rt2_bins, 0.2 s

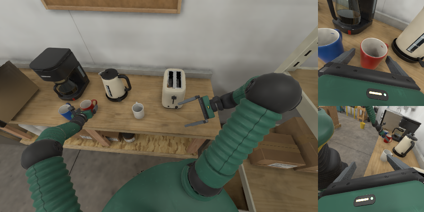R 334 -333 1137, 41 78 -47, 88 -20 43, 110. L 805 143 957, 83 -22 -52, -26 -97 0, 110. Base. Head -31 54. Camera 97 -39 1707, 50 -30 -81, -51 -86 0

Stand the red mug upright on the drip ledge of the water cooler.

0 128 128 128 128 128 128 0 135 126 124 128 128 128 0 128 128 128 128 128
